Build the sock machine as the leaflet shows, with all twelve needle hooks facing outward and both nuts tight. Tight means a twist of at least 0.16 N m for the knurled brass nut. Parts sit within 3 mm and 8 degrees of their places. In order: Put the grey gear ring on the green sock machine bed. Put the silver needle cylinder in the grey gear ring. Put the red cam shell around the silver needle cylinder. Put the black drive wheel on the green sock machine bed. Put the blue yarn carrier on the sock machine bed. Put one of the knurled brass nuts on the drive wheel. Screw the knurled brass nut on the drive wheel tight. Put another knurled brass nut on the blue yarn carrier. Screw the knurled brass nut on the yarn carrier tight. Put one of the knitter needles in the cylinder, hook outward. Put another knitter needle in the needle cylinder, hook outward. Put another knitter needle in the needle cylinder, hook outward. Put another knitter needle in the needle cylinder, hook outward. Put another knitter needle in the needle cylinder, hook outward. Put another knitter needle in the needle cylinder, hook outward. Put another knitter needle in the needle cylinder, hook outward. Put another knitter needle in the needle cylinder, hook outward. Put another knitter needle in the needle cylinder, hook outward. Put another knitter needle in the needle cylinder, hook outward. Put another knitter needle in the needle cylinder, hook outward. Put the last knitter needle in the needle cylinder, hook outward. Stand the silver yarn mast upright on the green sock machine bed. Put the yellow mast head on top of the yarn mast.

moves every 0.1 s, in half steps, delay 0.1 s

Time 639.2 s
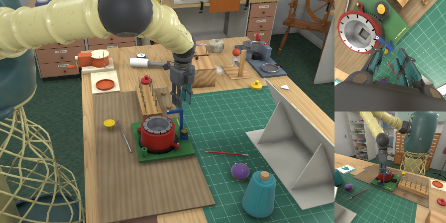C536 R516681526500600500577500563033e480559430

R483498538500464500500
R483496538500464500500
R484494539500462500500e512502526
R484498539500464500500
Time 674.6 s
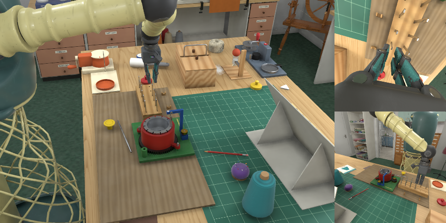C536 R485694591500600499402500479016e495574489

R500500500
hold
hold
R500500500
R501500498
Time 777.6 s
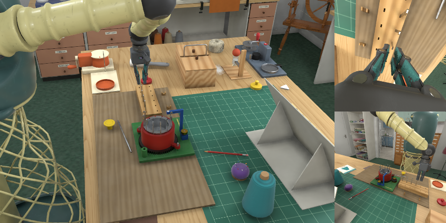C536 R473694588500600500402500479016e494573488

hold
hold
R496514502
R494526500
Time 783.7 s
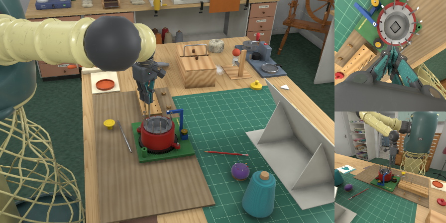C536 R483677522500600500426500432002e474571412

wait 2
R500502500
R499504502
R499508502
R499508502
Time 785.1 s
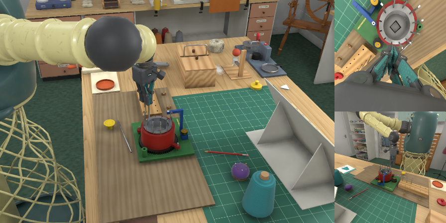C536 R482678522500600500426500432002e475572413

R499510502
R499516502
R500520500
R500522500e505514504
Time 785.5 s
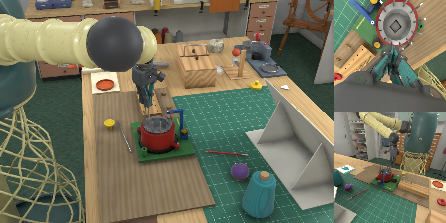C536 R482682522500600500426500432002e475573414

R500522500
R499522502
R499520502
R499516502
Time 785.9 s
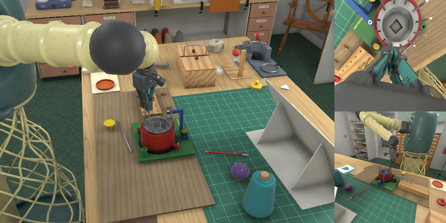C536 R482686522500600500426500432002e476575415

R500512500
R500508500
R500506500
R499504502
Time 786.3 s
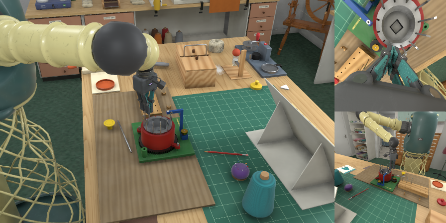C536 R483688522500600500426500432002e477576416

hold
hold
hold
R499502502500500500514
R499500502500500500504
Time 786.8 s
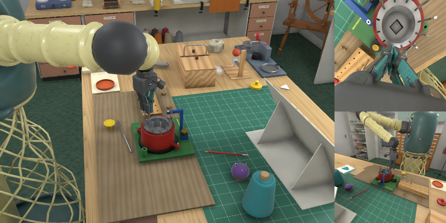C536 R483688522501600499426500432002e477575416

hold
hold
hold
hold
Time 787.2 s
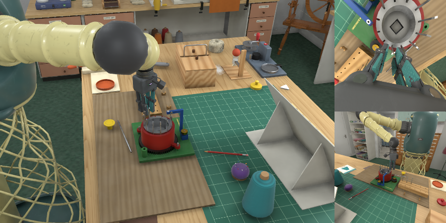C536 R483689523501600499426500432012e477575416

hold
hold
R498486499
R498470499e491494486
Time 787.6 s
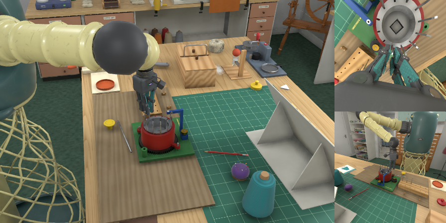C536 R482688522501600499426500432010e477575416

R500454500
R500446503
R497452519500506500500
R494466537500512500500
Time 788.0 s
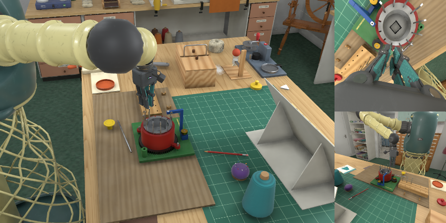C536 R482680522501600500426500432010e475572413

R491480562499518502500e528484556
R490488581499522502506
R487496590502524501500
R485498593502524501500e539488595
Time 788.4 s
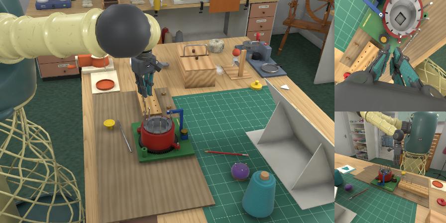C536 R481674537500600499417500444016e482566430

R486504592500524500500
R488508593501524498500e533498598
R489514591501524498500
R487518590500524500500e523508595
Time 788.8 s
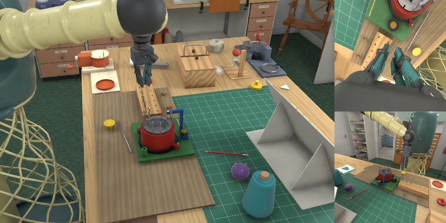C536 R478675557500600499408500460016e490565452

R487526587502524501500
R490536581503522500500e518522588
R494552561501516498500
R495564539501510498500e515540553
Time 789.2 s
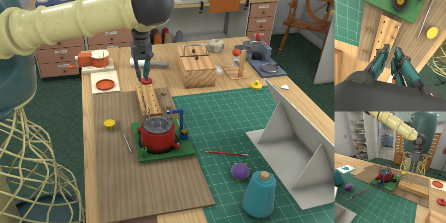C536 R476682575500600499403500476016e494570472

R497560516
R500546503503502500500
R500524497
R500508497
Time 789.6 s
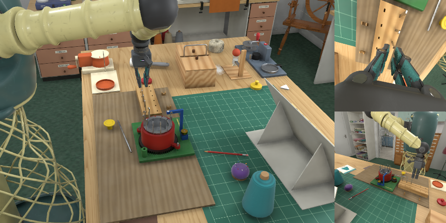C536 R475694578500600500402500480016e495576476

hold
hold
hold
hold
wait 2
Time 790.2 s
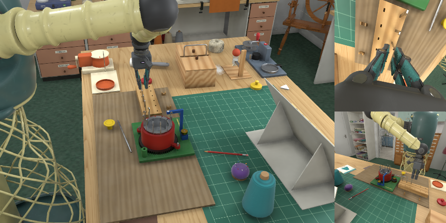C536 R475694578500600500402500479016e495576476

hold
R496504499
R492508501
R493514502
R496518502
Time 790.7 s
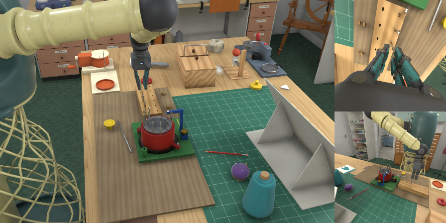C536 R474696578500600500402500479016e495576477

R500526500e503520505
R500528500
R500524500
R502514501
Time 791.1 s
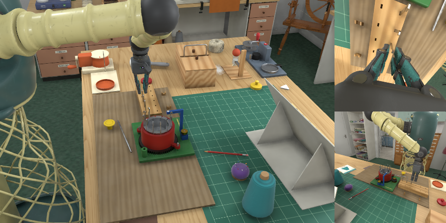C536 R474701578500600500402500479016e496580478

R502506501
hold
R500500500
hold
R499500502500500500484
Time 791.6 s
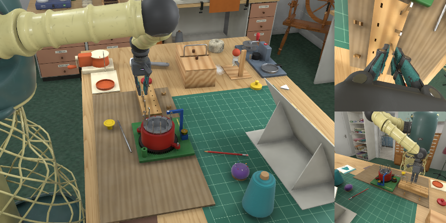C536 R475702578500600500402500479016e496580478

hold
R500500500
hold
hold
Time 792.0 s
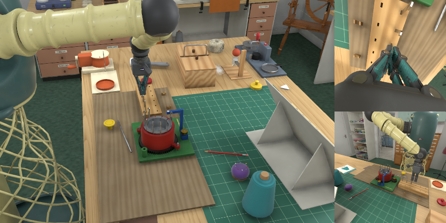C536 R475702578500600500402500479002e496580478

hold
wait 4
R500478500e498492493
R500454500
R497430500e492460482
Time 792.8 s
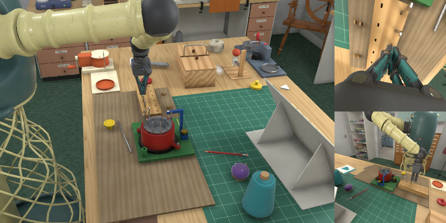C536 R475699578500600500402500479002e496578477

R497416500
R500408500e487450478
R503408500
R504416490e485456468
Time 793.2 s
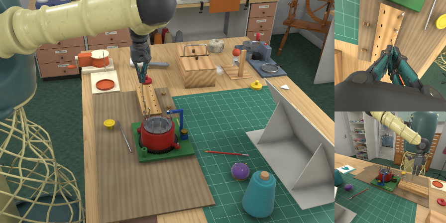C536 R475681578500600500402500479002e493567472

R506422478
R513436455e483472437
R519448436
R523458425e480488411
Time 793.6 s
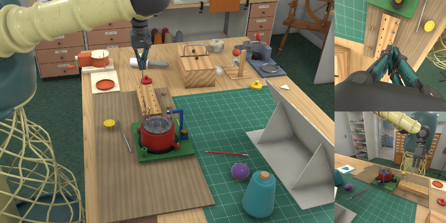C536 R477666571500600500402500479002e489560458

R525466420
R526478416e474502408
R527490415
R528496413e470514410
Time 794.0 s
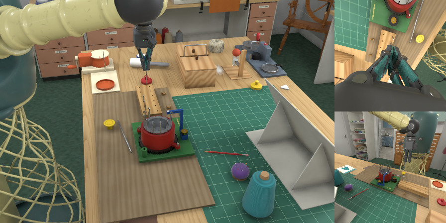C536 R482659553500600501402500479002e483560438

R531498413
R528500413e465522413
R524504418498498499500
R520522435
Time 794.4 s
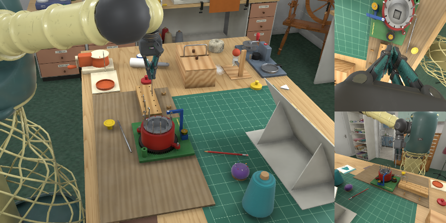C536 R488659534500600501402500479002e475564418

R513540458
R506538481e501522487
R503524497
R500518500
